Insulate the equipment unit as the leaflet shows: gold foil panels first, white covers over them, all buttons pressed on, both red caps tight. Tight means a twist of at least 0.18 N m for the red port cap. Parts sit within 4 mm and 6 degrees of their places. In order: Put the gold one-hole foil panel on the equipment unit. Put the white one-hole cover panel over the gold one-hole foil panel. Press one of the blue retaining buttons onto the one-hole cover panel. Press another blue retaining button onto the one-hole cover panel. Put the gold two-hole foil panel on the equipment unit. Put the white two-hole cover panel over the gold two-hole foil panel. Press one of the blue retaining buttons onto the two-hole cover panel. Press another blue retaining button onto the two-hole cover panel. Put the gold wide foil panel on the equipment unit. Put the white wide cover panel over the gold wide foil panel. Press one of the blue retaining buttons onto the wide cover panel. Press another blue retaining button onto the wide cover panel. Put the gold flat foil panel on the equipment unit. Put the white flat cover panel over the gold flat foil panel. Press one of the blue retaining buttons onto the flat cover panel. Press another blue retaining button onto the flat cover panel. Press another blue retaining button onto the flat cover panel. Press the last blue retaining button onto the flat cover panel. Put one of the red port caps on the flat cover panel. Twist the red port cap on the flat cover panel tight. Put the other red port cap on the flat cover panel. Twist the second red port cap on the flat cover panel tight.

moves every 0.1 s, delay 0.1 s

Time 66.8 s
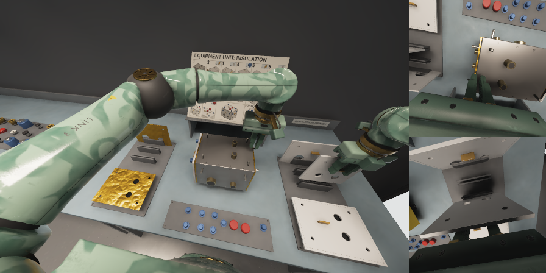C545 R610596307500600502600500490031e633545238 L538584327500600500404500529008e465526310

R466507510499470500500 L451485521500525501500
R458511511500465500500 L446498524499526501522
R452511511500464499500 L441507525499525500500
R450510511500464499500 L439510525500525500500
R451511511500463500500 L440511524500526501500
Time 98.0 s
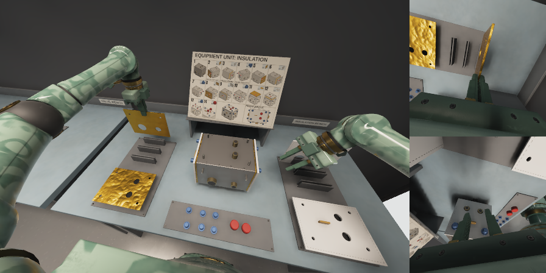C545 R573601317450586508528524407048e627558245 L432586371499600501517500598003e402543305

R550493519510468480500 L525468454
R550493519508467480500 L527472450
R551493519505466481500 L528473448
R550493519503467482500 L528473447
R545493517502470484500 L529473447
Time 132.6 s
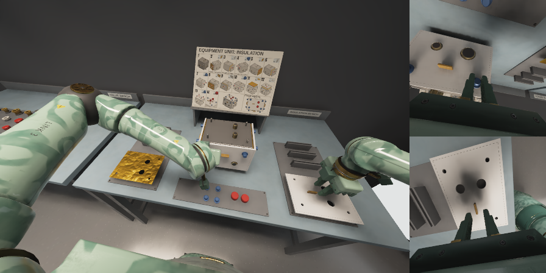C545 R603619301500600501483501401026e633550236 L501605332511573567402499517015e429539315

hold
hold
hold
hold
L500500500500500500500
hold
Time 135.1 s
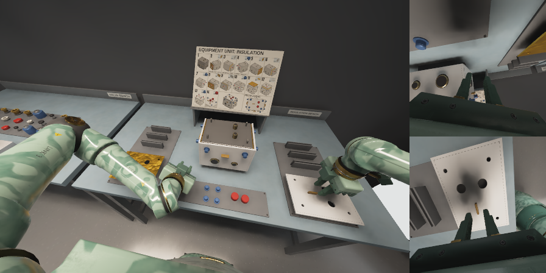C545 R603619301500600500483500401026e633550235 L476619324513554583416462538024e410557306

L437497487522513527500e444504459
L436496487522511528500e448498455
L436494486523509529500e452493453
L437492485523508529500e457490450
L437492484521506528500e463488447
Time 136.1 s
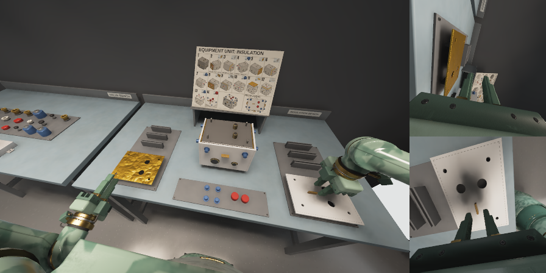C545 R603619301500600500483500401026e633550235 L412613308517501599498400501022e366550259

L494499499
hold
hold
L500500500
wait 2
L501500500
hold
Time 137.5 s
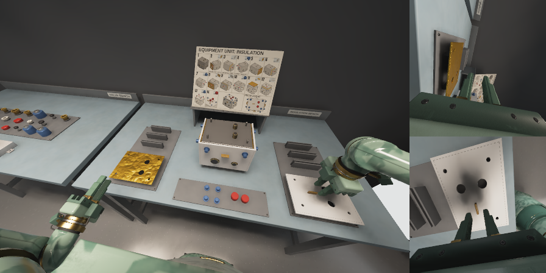C545 R603619301500600500483500401026e633550235 L408614307517500599500400500022e365549258

L501520501e506518505
L500524501e507520505
L500525501e509521508
L501524503e510520509
L501522505e510518508
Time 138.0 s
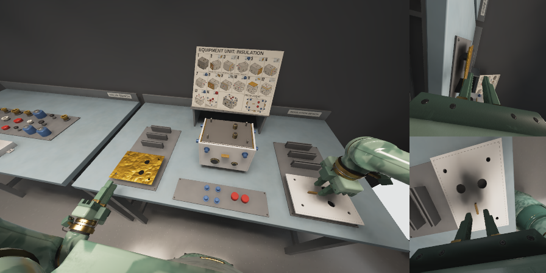C545 R603619301500600500483500401026e633550235 L408627308517499599500400499022e370561262

L502516511
L503511516
L503506518
L503502518
L502500514
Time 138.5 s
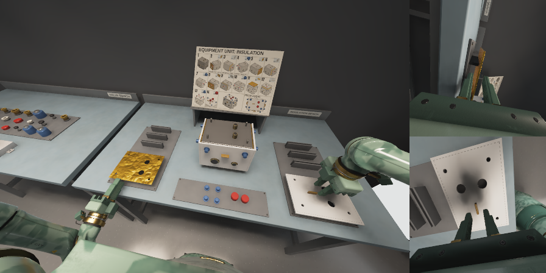C545 R603619301500600500483500401026e633550235 L409633315517499599500400499022e373566265

L501499508
hold
L500500501
L500500500
L500500500500500500478
hold
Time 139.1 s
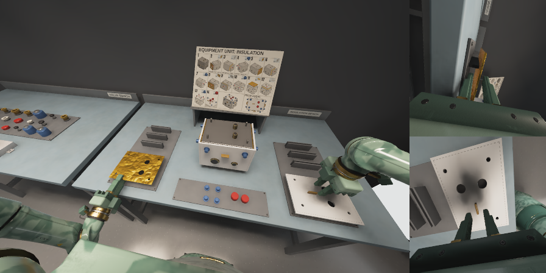C545 R603619301500600500483500401026e633550235 L410633319517500599500400500022e374565267

hold
hold
hold
hold
L500495499
L501489500
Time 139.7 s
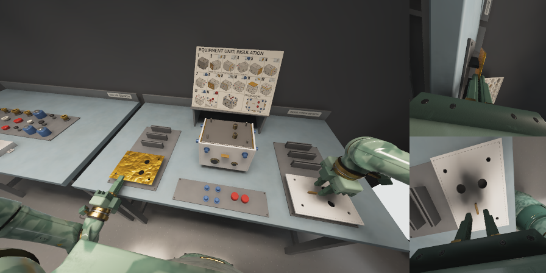C545 R603619301500600500483500401026e633550235 L410633319517500599500400500003e373565267

L506478503
L514468506
L525461512
L535459517e497484505
L541459520e501489510
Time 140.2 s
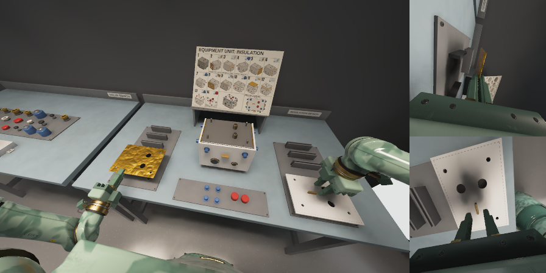C545 R603619301500600500483500401026e633550235 L418618323516500599501400500003e370556266

L543460521e504494513
L544460522
L545460521
L547463519
L549466516
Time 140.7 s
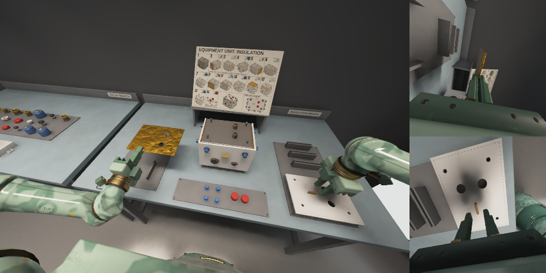C545 R603619301500600500483500401026e633550235 L439598334516500599501400500003e372554273

L553470512500501500500e529511535
L556473508e536514538
L558476505e543518536
L558478504499500500500e548521532
L558482503e552521529
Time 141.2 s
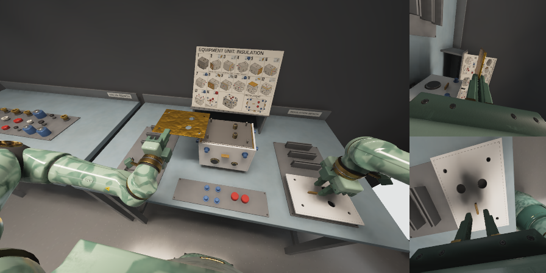C545 R603619301500600500483500401026e633550235 L471582340517501599501400500003e395564295

L558488501499501500500e555520524
L557500498498501500500e556522516
L554512495e555524508
L546519493499500500500e548522502
L537521493498500500500e538517498
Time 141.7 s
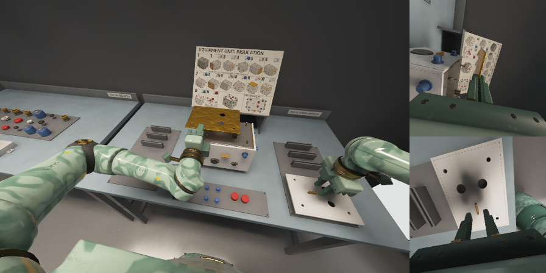C545 R603619300500600500483500401026e633550235 L502581340516504599501400503003e424576302

L524516495
L511508497
L503503498
hold
L500500500
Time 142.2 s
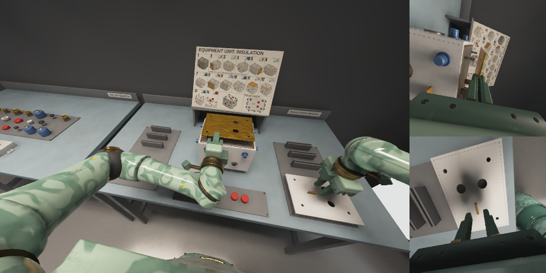C545 R603620301500600500483500401026e633550235 L511587338516505598501400505003e431579301

hold
hold
L500501500500500499500
L501503500
L501504500
L500505500499500500500
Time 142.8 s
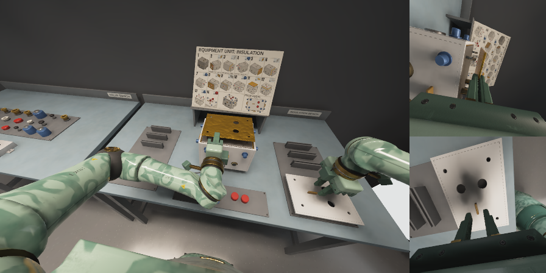C545 R603620301500600500483500401026e633550235 L511587338517505598501400505003e431579301

L499506500
L499506500499500500500
L500505499
L500505499499500501500
L500505500
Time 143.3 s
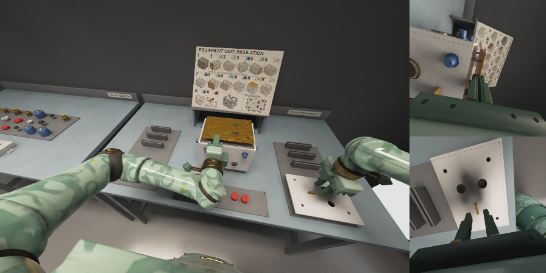C545 R603620301500600500483500401026e633550235 L511591338517507598501400507003e431580300

L500504500499500500500
hold
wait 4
L499499499
hold
hold
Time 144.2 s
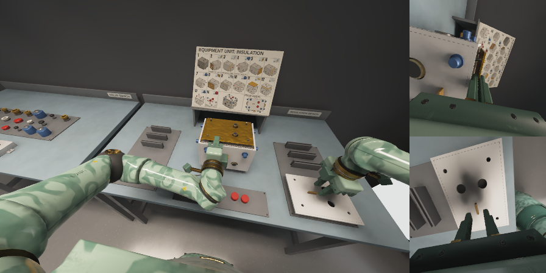C545 R603620301500600500483500401026e633550235 L511592338517508598501400508003e431580300

hold
R499505500 L500500500500500500510
R499511501 L500500500500500500506
R499518502 L500499499
R499522502
R500518501 L499499497
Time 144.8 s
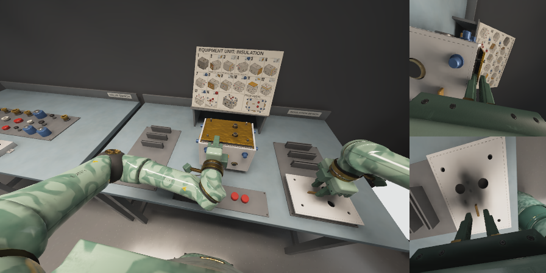C545 R603624301500600500483500401026e632552236 L511592338516508598501400508008e431581300

R500510500 L498499494
R500504500 L498498490
R499501499500500500474 L498497488
L498495487e500503498
L498495489
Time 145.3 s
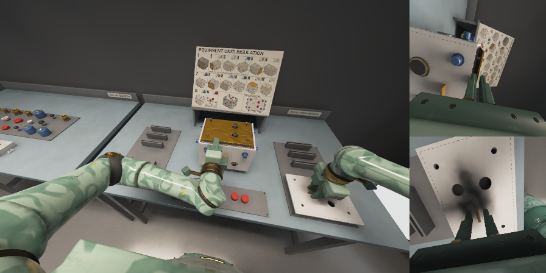C545 R603630302500600500483500401006e631554237 L510591334517509598501400508008e431583298

L499497492
L499498495
L499498497
hold
hold
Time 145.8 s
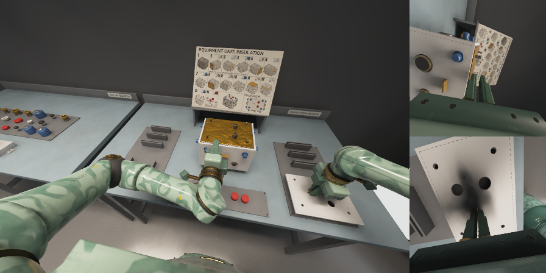C545 R603630302500600500483500401005e631554237 L510590331517509598501400508008e431584298

R500495500 L495500500498502500500
R499490500 L489501500495505501500
R495478502 L480505498491509503500
R490467506 L473512496485511505500
R479460512 L469523492477511507500e453468504
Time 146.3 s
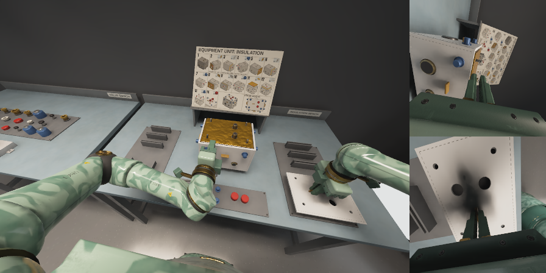C545 R601623302500600500483500401005e631551237 L503592330525519595506402518008e417576300

R469458518 L470533487470510510500e458467502
R464458522500501500500 L477537479467507511500e472475500
R460459524 L487537472467504511500e490485503
R459460524 L502532465466500510500e514495509
R459460524 L513527461465496509520e532501514
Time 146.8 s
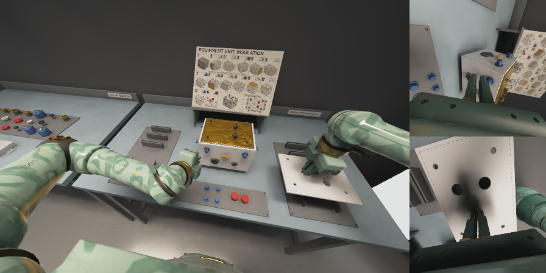C545 R586603311500600501482501402005e627547250 L492608322530565570524424560008e405566300

R460460525 L515528465464492510500
R459461525 L511531471463490512500
R457465525 L509529476466490512500
R455470526 L508524478472491510500
R453480528 L506515484482494507500
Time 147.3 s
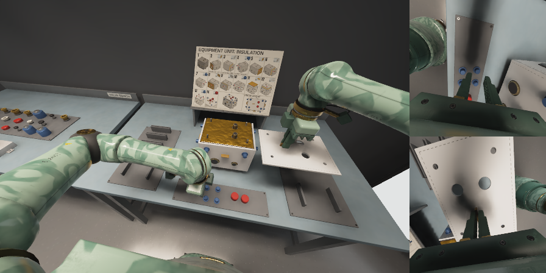C545 R564582324500600500482500402005e613536271 L498624305507598518522481596028e422566306

R450490529 L504507491491497504500
R448499530 L502502496
R447504531 L500500498499500500500
R448510531
R449514530
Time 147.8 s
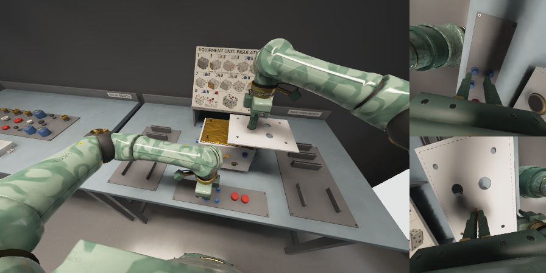C545 R536577340501600499483499402005e587531288 L500628300500600500517500599028e428567307

R456514527
R465512521
R478508513
R490504507
R497502503
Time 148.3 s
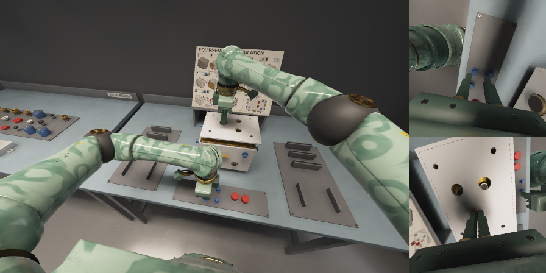C545 R515583353500600500482500402005e557535294 L500628300500600500517500599028e428567307

R500501500
hold
hold
hold
R499500498
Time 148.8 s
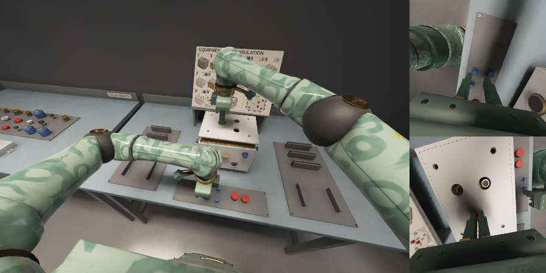C545 R514584353500600500483500402005e557535294 L500628300500600500517500599028e427567307

R499501497
R499502498500499499500
R499504499
R499505499
R500505499
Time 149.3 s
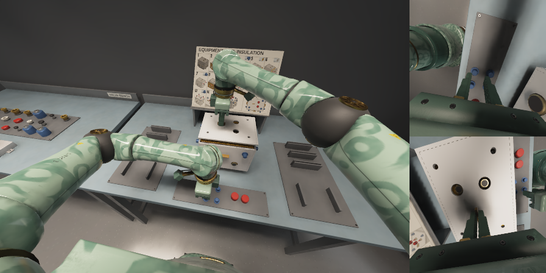C545 R514586352501600500483500401005e557535294 L500628300500600500517500599028e427567307

R501504499
R500504499
R500505500
R500505500
R500505499
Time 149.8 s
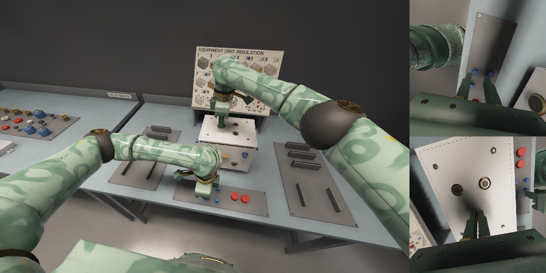C545 R514589352501600500483500401005e557537294 L500628300500600500517500599028e427567307

R500504499
R500504499
R500503500
R500502500
R500500499501500500500
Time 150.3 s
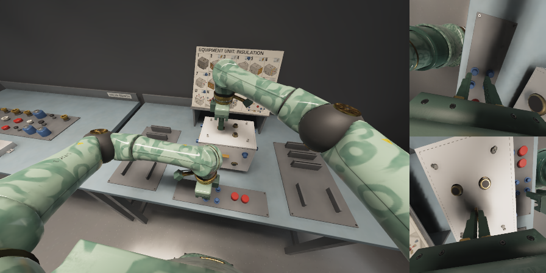C545 R514591352501600500483500401005e557539294 L500628300500600500517500599028e427567307

R500500499
hold
R500500500500500500517 L501500501
L501500505
L502501511
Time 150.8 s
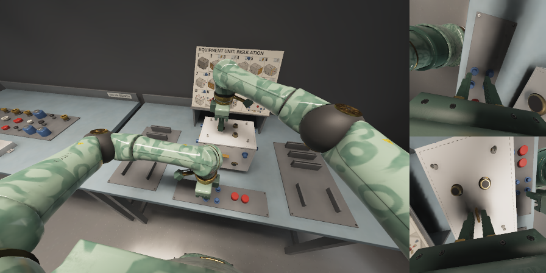C545 R514591352500600500483500401022e557539294 L500628301500600500517500599028e428567307

L503504517
R500497499 L504509520
R500492499 L503516516500500501500
R500487500 L502520508
R500486500 L501517503
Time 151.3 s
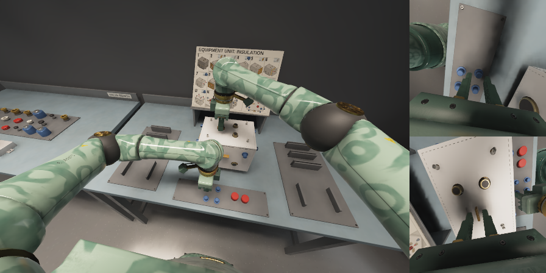C545 R514589352500600501483501401022e558538294 L501634309499600500517501598028e429569307

R499488499 L500511500
R499493499
hold
hold
L500500500500500499472
hold
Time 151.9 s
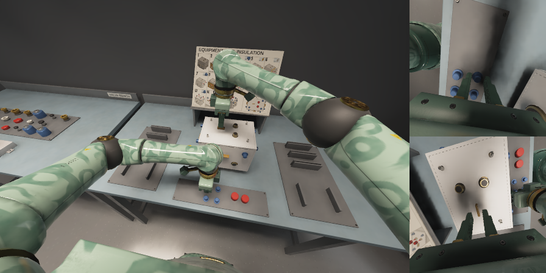C545 R514585352500600501483501401022e557536294 L501638309499600500517500598028e430572305

hold
hold
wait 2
R506498494 L500495499
R515497486 L499488499
R527496475 L499474498
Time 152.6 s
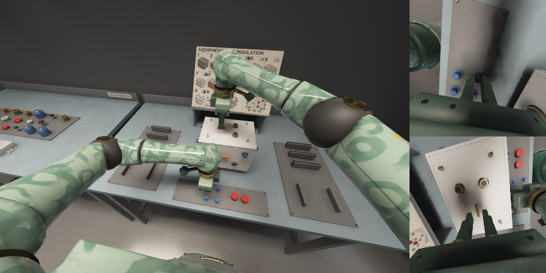C545 R516585351501600501483501401022e564536294 L502636309500600500517500598015e430571306

R536496465 L497460497
R542495459 L494448496500500501500
R544495456499500500506 L491441496e493460513
R541498454 L492440502e493459511
R535503453 L494444511e495461508
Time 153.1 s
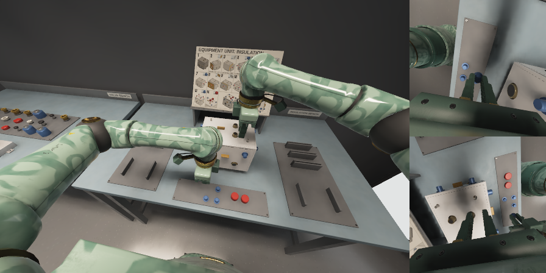C545 R536583331500600502483502401022e596535284 L498611308500600501517499598015e425553312

R520512454498500500500 L498451526e499466506
R504523457 L501456540e504471505
R487533467 L503460549
R474540479 L504462552
R465544489 L506470554
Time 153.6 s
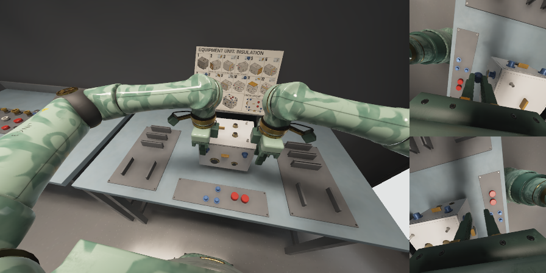C545 R541592312500600501483501401028e605540278 L498589324499600499517501598015e427540314

R460545494 L508480555501500499500
R459546496 L511493558
R460546497500500501500 L513505559
R464541498 L513511553
R471533498 L511512544
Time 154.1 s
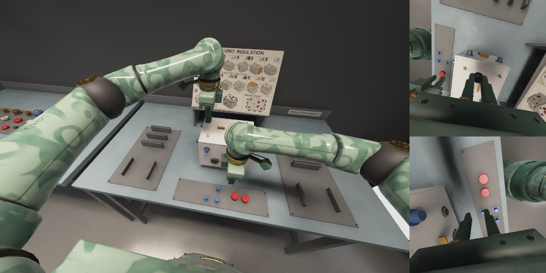C545 R521616308501600500483500401028e589556284 L503581354500600498517502598015e444536315

R481520498 L507508528
R491510499 L504504513
R497503500 L501501505
L500501502
hold
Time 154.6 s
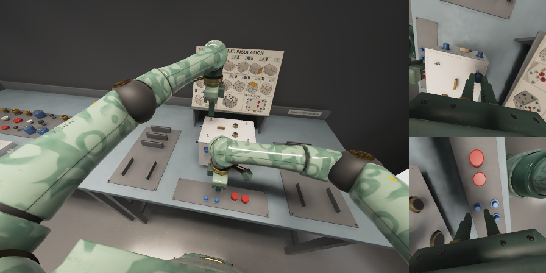C545 R512627308500600500483500401028e580563285 L506584368500600500517500599015e460536312

hold
hold
hold
L500501499
L500502499
L500503498
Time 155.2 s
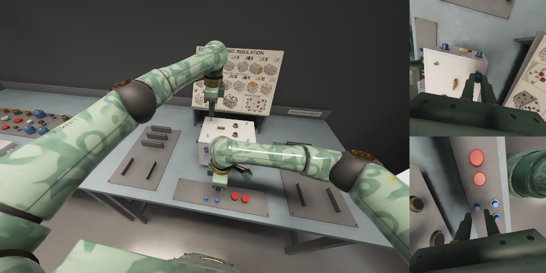C545 R512627308500600500483500401028e581563285 L506585368500600500517500598015e460536312

L500504498
L499505499500499500500
L499505499
L500505499
L500505499
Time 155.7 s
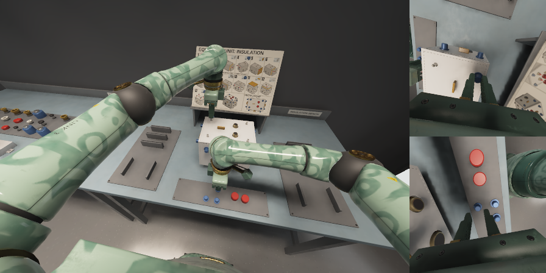C545 R512627308500600500483500401028e581563285 L506588367500600500517500599015e459538313

L500505499
L500505500
L500505500
L500505499
L500505499
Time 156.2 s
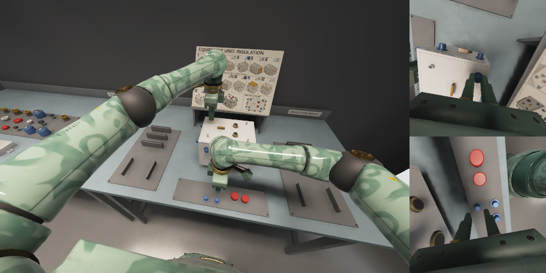C545 R512627308500600500483500401028e581563285 L506591367500600500516500599015e459539312

L500505500
L500506500
L500508500
L500510499
L500512499
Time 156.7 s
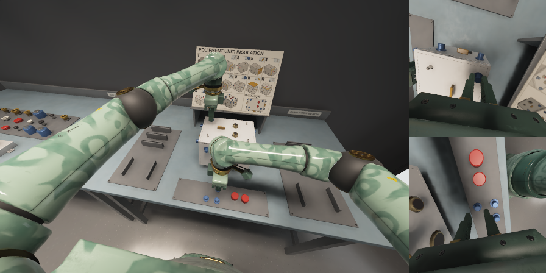C545 R512627308500600500483500401028e581563286 L506592368500600500517500599015e459540313

L500500500
hold
hold
L500498500501500500500
hold
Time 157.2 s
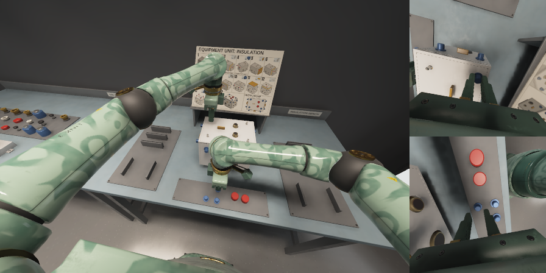C545 R512627308500600500483500401028e581563285 L506592367500600500517500599015e459540313

hold
R500505499 L500498499500500500513
R500511499
R500518499
R500521499500500499500 L500497500
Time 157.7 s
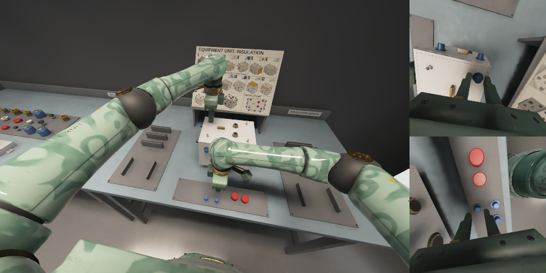C545 R512630308500600500483500401028e580566284 L506592367500600500517500599028e459540312

R500516499 L500492500
R500509500 L500487499
R500504499 L500486499
R500501499 L500489499
L500494499
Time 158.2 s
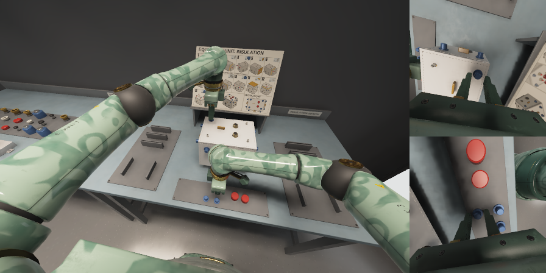C545 R512636308501600500483500401028e579569283 L506588367500600500517500599028e459538313

hold
L500499500
R500499500501500500472
hold
R500500500500500500500
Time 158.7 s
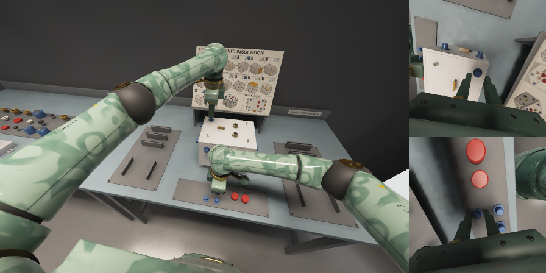C545 R512636308501600501483501401016e579569283 L506586367500600500517500599028e459537312

hold
hold
R500500499
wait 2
R500496500 L492498493
R501490500 L484497484
